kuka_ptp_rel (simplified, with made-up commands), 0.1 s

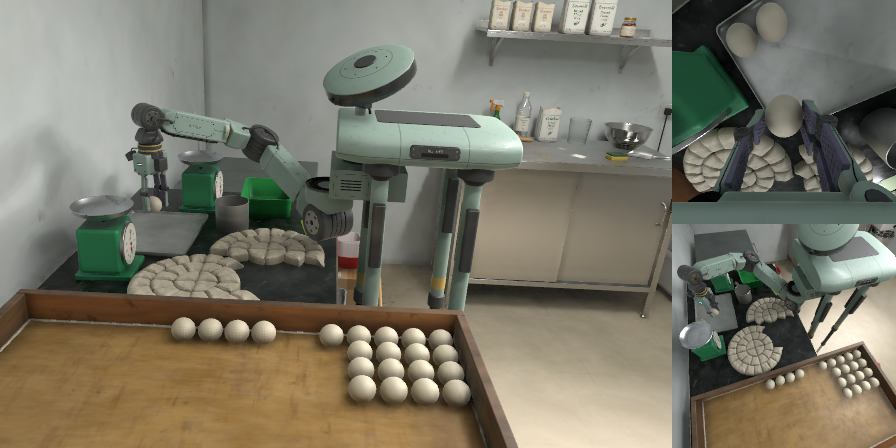R joints 53 112 -74 88 -66 105 68, 728 -40 144, -1 1 -100, -44 -90 0, 44. Torso joints 618. Base. Camera 216 1521 717, -1 -93 -36, -100 -1 6

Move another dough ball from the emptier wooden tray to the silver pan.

PTP_REL {A1 -1.53, A2 -0.12, A3 -1.90, A4 -5.02, A5 -1.34, A6 -0.14, A7 0.24}
GRIP(43.5)
